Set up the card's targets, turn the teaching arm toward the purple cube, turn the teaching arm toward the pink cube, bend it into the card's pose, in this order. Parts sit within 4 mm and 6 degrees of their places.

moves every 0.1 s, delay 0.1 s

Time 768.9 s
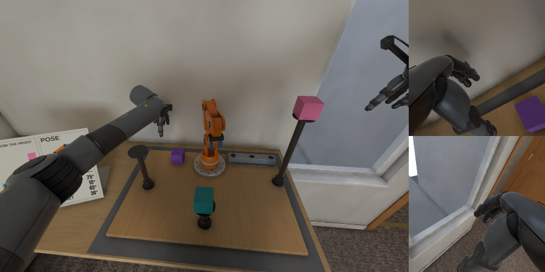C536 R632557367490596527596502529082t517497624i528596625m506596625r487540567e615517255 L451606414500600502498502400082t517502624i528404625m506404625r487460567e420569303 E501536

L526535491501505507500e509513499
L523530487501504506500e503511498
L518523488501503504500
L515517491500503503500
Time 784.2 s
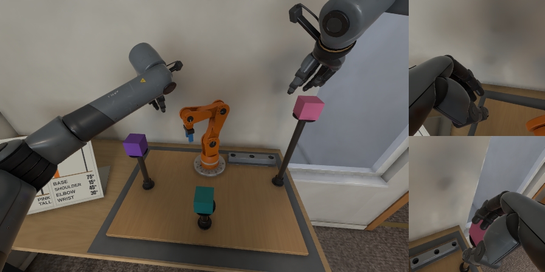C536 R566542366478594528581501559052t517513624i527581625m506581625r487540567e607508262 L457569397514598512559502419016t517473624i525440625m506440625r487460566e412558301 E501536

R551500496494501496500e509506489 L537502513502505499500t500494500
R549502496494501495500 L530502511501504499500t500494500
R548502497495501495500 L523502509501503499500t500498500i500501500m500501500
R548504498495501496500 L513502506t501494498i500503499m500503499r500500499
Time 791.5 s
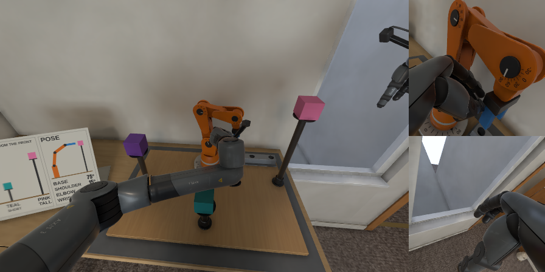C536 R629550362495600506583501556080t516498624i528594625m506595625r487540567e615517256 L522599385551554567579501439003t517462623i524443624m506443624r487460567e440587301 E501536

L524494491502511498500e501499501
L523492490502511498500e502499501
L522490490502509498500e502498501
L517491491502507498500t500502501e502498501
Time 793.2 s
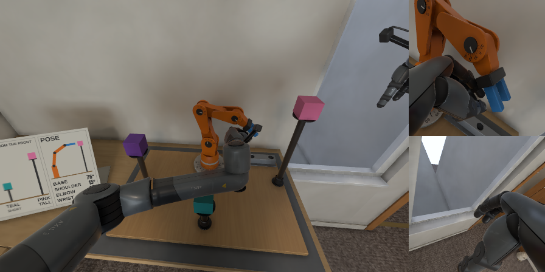C536 R629551362495600506583501556080t516498624i528594625m506595625r487540567e615517256 L537595379568548555563500422004t517464624i524443624m506443624r487460567e441588300 E501536

L501497499
hold
L497505500
L494511500
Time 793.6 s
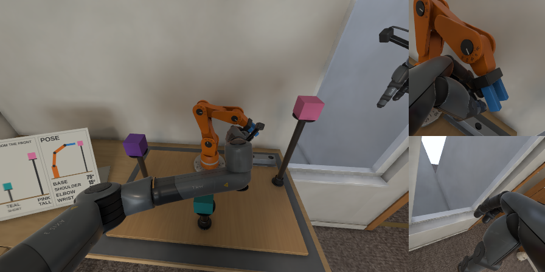C536 R629551362495600506583501556080t516498624i528594625m506595625r487540567e615517256 L538594378568548555563500422004t517464624i524443624m506443624r487460567e441587300 E501536

L495509500
hold
hold
hold
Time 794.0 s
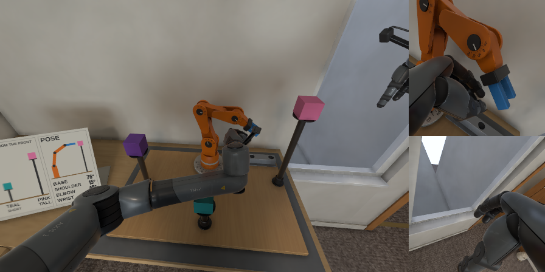C536 R629551362495600506583501556080t516498624i528594625m506595625r487540567e615517256 L536597378568548555563500422004t517464624i524443624m506443624r487460567e440589300 E501536

L492496494
L484492489e482499498
L481491489499502502500
L483491491497503504500t500503500i500498500m500497500
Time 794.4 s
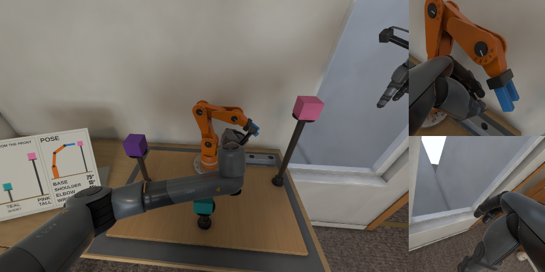C536 R629551362495600506583501556080t516498624i528594625m506595625r487540567e614517256 L532595375568548555562500422004t517464624i524443624m506443624r487460567e436589299 E501536

L489492494496504506500t500505500i500495500m500495500
L496493496496506507500t500502500i500498500m500498500
L500492497496507506500t500506499i501494500m500494500
L500490497496508505500t500502500i500498500m500498500
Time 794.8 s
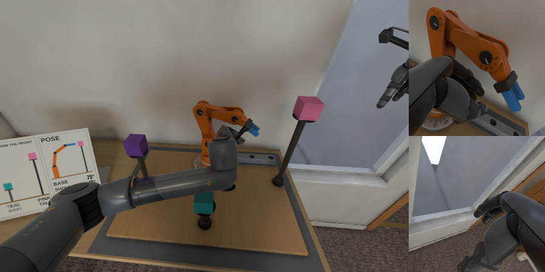C536 R629551362495600506583501556080t516498624i528594625m506595625r487540567e615517256 L528592373568557547556501417011t517467624i525439624m506439624r487460567e430586299 E501536

L500487496497508505500t500507500i501493500m500493500
L500485495498508504500t500503500i500498500m500498500e493485505
L501483495498509503500t500507500i501493500m500493500e492484505
L503481494498510503500t500502500i500498500m500498500e493485504
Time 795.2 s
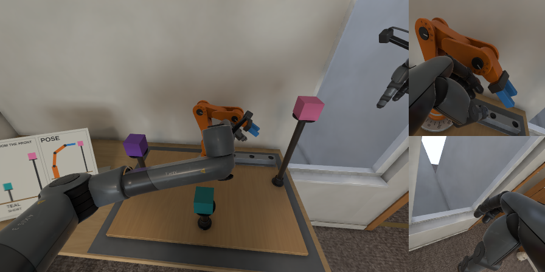C536 R629551362495600506583501556080t516498624i528594625m506595625r487540567e615517256 L529586371569563536546501411022t517473624i525434624m506434624r487460567e427581301 E501536

L503480494499510503500t500507500i501493500m500493500e494487503
L502479493499510503500t500502500i500498500m500498500e493485503
L501477494499511503500t500507500i501493500m500493500e493483503
L501477494499512503500t500502500i500498500m500499500e494482503
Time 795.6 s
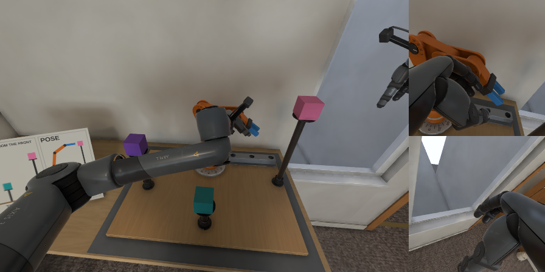C536 R629551362495600506583501556080t516498624i528594625m506595625r487540567e615517256 L530577368570567524531501405033t516478624i526428624m506428625r487460567e424574303 E501536

L501478496499512504500t500507500i501494500m500494500e495482503
L500479498499512506500t500502500i500499500m500499500e497479504
L499481502499511507500t500507500i501494500m500493500e499477504
L499484505499511509500t500511500i501490500m500489500
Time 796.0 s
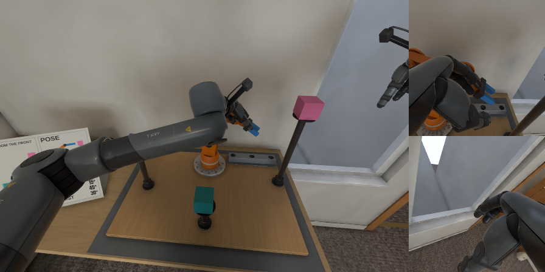C536 R629551362495600506583501556080t516498624i528594625m506595625r487540567e615517256 L530568367568572510513501401043t516483624i526423624m506423625r487460567e422566304 E501536

L498487509500511510500t500516500i501485500m500484500
L498489512500510510500t500517500i502483500m500483500
L498491512500509510500t501515500i501487501m500485500
L497494513501508511500t501510500
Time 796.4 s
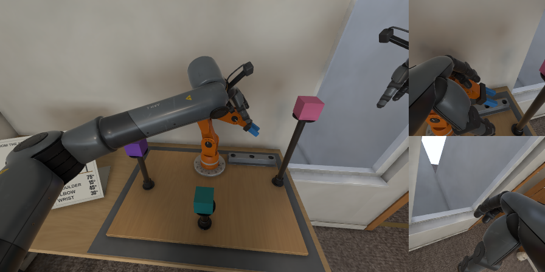C536 R629551362495600506583501556080t516498624i528594625m506595625r487540567e615517256 L530563371558582499497501400080t516501624i528405625m506405625r487460567e425556306 E501536

L498496514501507511500i500496500
L499496515502507511500t500501500
L498497516502507512500
L497498517502507512500
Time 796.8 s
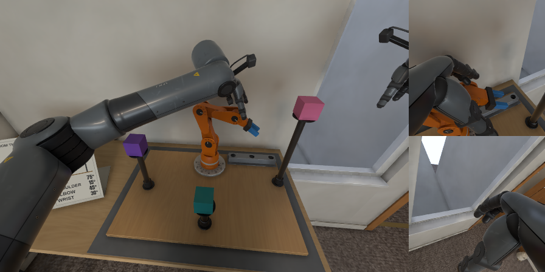C536 R629551362495600506583501556080t516498624i528594625m506595625r487540567e615517256 L529561378543590495485502401093t517508623i529399625m506398625r487460567e431549308 E501536

L498498518503506512500
L498499518504506512500
L498500517504506513500
L497501517504506512500
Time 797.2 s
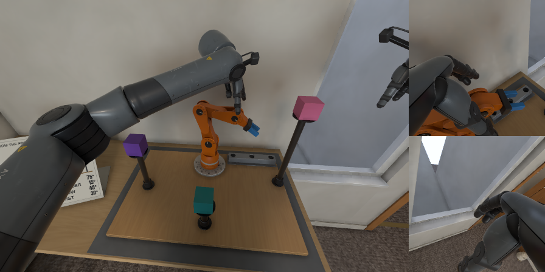C536 R629551362495600506583501556080t516498624i528594625m506595625r487540567e615517256 L528560386524597495475502403093t517508623i529398625m506398625r487460567e440543309 E501536

L498501515504505510500
L499501512503504508500
L499500507
L499500502501500501500
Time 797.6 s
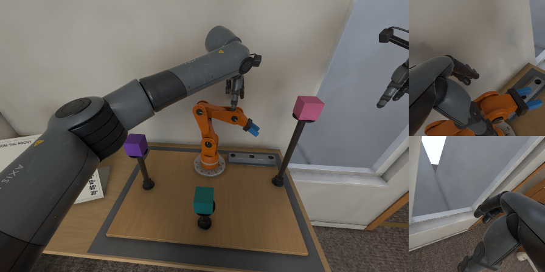C536 R629551362495600506583501556080t516498624i528594625m506595625r487540567e615517256 L527561392510599498467502405093t517508623i529398625m506398625r487460567e450540308 E501536

hold
hold
L501510500
L502519499
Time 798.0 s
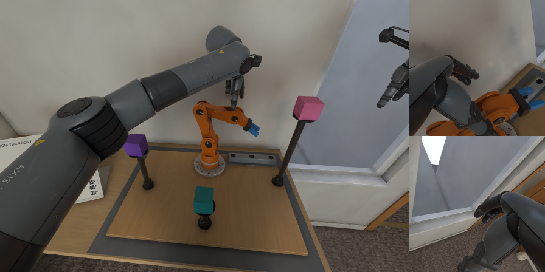C536 R629551362495600506583501556080t516498624i528594625m506595625r487540567e615517256 L527561392510599499468502405093t517508623i529398625m506398625r487460567e451540308 E501536

L503522499
L503521499e497507501
L502518499
L501513499t500499501i500502500m500502500
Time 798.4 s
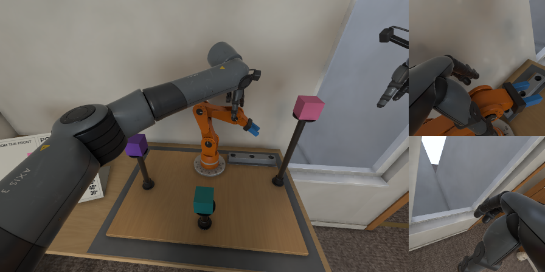C536 R629550362495600506583501556080t516498624i528594625m506595625r487540567e615517256 L528570392510600499468502405093t517508623i529398625m506398625r487460567e449543309 E501536

L501508500t500493500i499507500m500508500
Lt500490500i499510500m500511500
L499501500t500489500i499509500m500512500
L499501500t500490500i499509500m500512500
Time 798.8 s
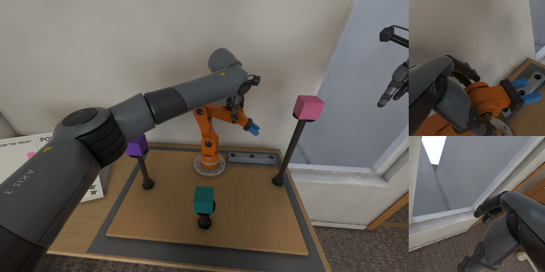C536 R629550362495600506583501556080t516498624i528594625m506595625r487540567e615517256 L529573392510599499468502405076t517500624i528408625m506407625r487460567e449545309 E501536

L499501500t500488500i499509500m500512500
Lt500489500i499509500m500512500
L500501500t500490500i499509500m500505500
Lt500498499i500500499
